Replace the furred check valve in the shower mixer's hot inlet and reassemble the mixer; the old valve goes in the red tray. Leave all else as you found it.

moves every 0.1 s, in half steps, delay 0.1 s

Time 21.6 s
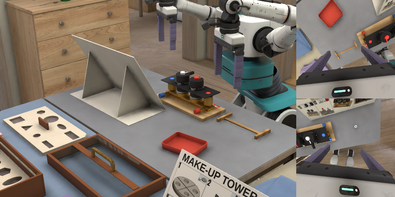C524 R519651725501600500470500595128e524616793 L565650613500600500469500595128e634604634

hold
B501500504
B502500514
B505500527
L502500498 B507500540
R500500498 B509501552
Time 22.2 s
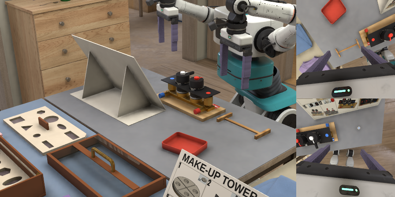C524 R520651717501600500462500593128e520616785 L574650608500600500462500592128e642604635

B511501561
R502500496 L502500498 B513501568
L502500500 B513500572
B513501574
B513501572
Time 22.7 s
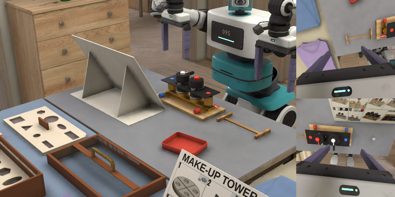C524 R527651692501600500442500582128e512616761 L606650599500600500442499581128e662604639

B512501568
B511500562
B509500553
L498500500 B507501542
R498500502 B505501530
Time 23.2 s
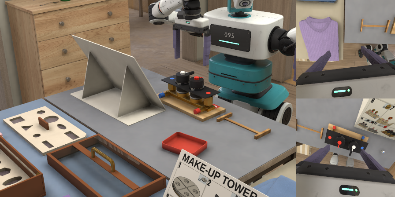C524 R541651669501600501425500566128e510616731 L639650597499600500424499565128e685604650

B503500517
R498500502 L496498500
hold
hold
R500500500
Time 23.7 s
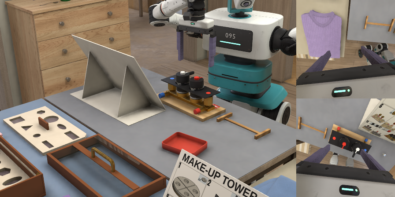C524 R544651665501600500422500562128e510616724 L644650597500600500421500562128e690603653

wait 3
L502500500
L506500501500498502500
L510500499500496504500
L512500499500496504500e511504507
L516502500500494504500e515502510
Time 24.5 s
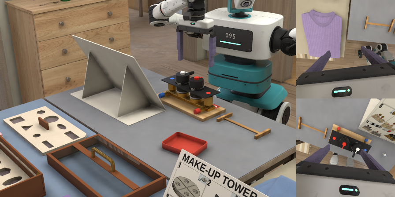C524 R544651665501600501422500562128e510616724 L646650597498600500420498560128e692604654

L518502500499494506500e521506512
L520506500499494508500e523512513
L522506500501492510500e525516513
L524508503501490512500e529518513
L524510503501490512500e531520515
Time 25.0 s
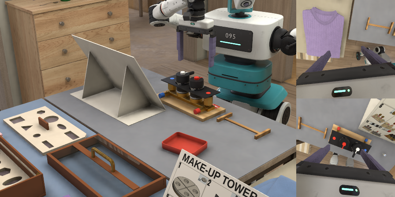C524 R544651665501600501422500562128e510616724 L651651597490599499417492555128e699608658

L520514502500492514500e529522513
L518516502502492514500e529526513
L516520504502492516500e531532513
L510522503502492518500e529536511
L502524504504494519500e525540509
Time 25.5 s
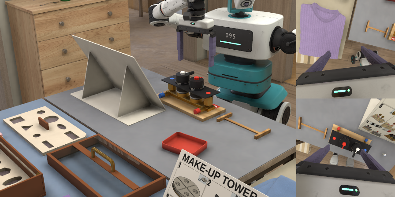C524 R544651665501600500422500562128e510616724 L656655598475597499415479548128e707616661

L495526506504496519500e522542502
L487528505504496521500e522544504
L477528504504498523500
L467528504506502521500
L457526505506504521500e504548486
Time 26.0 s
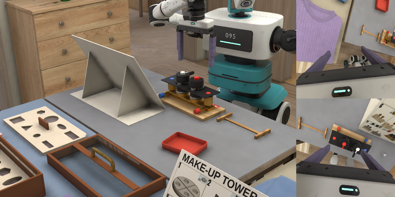C524 R544651665501600500422500562128e510616724 L653663599456590502420460544128e712629662

L447524508506506521500e502554486
L438520511506508521500e494550479
L430518514508510519500e487544472
L421514520508512515500e479542468
L417512525509514513500e474538465
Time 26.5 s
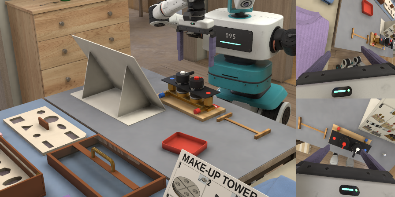C524 R544651665501600500422500562128e510616724 L636668602441580512432443546128e710642655

Re500502500 L414510533509516509500e468532462
L411506539509518507500e462524458
Re500502500 L402500546508522503500e453512455
L410498549504524498500e452502457
Re500500500 L420492550502522496500e450492460
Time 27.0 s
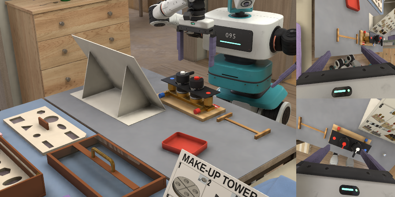C524 R544651665501600501422500562128e510617724 L612670613440575528444436552128e698647644

Re500502500 L426492550501520492500e450482464
L434490549497520490500e449474468
Re500498500 L442488550495520487500e451466472
L451490547491518487500e452462477
L459490544490516485500e456454483
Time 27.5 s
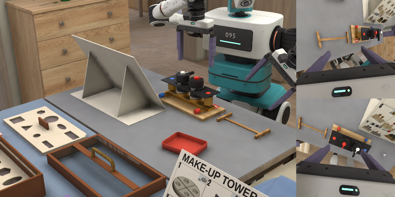C524 R544651665501600501422500562128e510617724 L593668627455581537449442564128e684639635

L470490539488512483500e457450487
L476490534486510482500e462446494
L483492528486508482500e466446498
L490492521486506482500e468446502
L496492516484504482500e475442509
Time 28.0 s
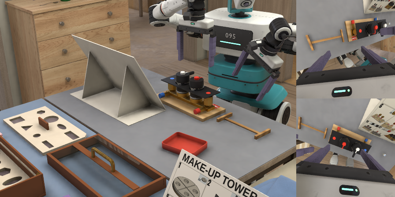C524 R544651665501600501422500562128e510616724 L587665636471591531448458575128e675628634

L501492512484502482500e477444512
L505492509484502484500e480448514
L508492503484500484500e484452516
L508492499485498486500e486456519
L510492497485496488500e488460519
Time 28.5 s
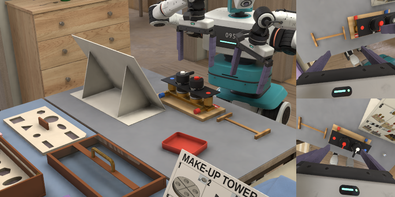C524 R544651665501600501422500562128e510616724 L587663638487598516445479581128e669613637

L510492497487496489500e492464519
L510492497489496491500e492468517
L511492495491496491500e494472515
L509492495491498493500e494478513
L506494497492498495500e497484512
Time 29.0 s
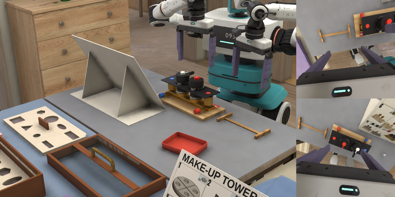C524 R544651665501600501422500562128e510616724 L590661638497600505440494580128e666603642

L506496497494498495500
hold
hold
R489510513500506500460e482496516
R473524527500514500460e462492538
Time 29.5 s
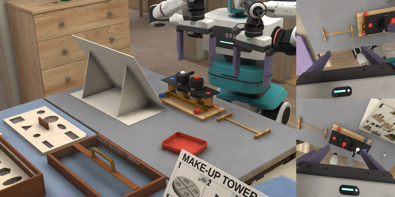C524 R544651665501600501422500562128e510617724 L591660637500600500439500579128e666601644

R453538547500526500460e443488562
R445546558500532500500e437484580
R461546548500524498460e454484567
R479540528502512498479e478490538
R493522511502506500500e490498517
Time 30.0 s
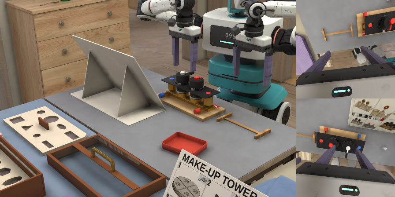C524 R533662677501600500437501578069e496613742 L591660637500600500439500579128e666601644

R498506504e498500504
hold
hold
hold
hold
R500516502
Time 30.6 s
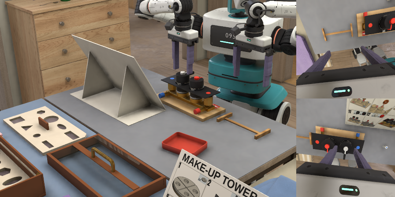C524 R532664678500600500439500579069e496613742 L591660637500600500439500579128e666601644

R500534502
R498540502
R498536500500500500480
R500522500
R500510500
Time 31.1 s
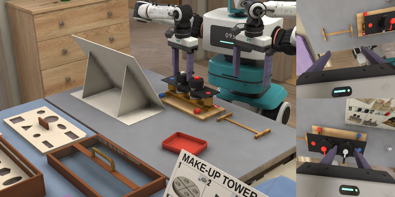C524 R532672678500600500439500579065e494617742 L591660637500600500439500579128e666601644

hold
hold
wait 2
R500492500500500500504 L485500508500500500460
R500478500 L466500518500498500460
R500446502 L438500533500498500460e443476508
